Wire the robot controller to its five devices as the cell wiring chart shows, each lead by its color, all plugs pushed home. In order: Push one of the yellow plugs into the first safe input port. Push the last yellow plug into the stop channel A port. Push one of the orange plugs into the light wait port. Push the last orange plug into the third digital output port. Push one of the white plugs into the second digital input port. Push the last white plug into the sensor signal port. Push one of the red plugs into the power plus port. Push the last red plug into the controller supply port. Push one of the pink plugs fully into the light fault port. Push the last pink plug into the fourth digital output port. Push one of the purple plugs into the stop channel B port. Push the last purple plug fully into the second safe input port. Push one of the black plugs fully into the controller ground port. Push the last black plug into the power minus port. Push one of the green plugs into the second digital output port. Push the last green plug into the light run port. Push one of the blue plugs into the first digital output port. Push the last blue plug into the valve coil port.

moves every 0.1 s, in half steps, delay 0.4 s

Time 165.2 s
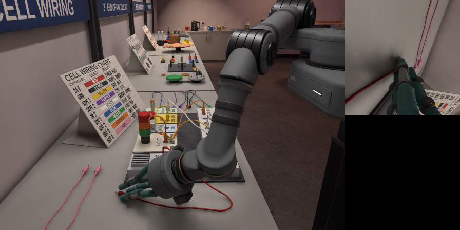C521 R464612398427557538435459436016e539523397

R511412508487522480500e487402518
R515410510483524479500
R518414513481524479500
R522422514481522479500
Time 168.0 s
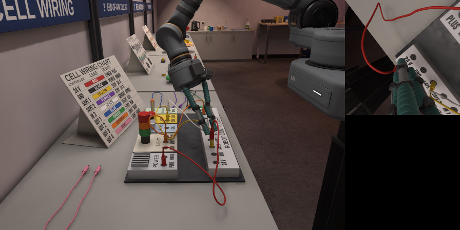C521 R523583425535583456407537496016e535475457

R500504500
hold
hold
hold
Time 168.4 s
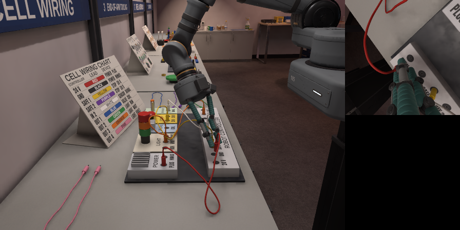C521 R526592427534582454407537495016e533483460

hold
hold
R500500498
hold
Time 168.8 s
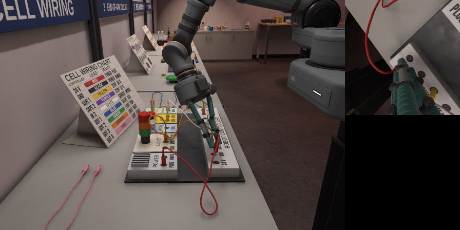C521 R525592427534582454407536496016e533483460

hold
hold
hold
R500514500498500502500
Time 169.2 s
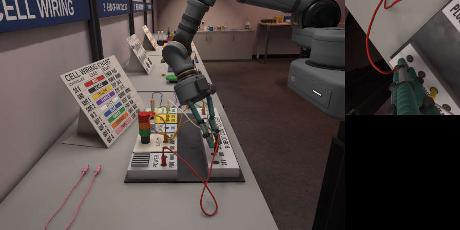C521 R525592426534582454407536496016e533483460

R502526498
R500522498
R500514500
R500510500
R500510500
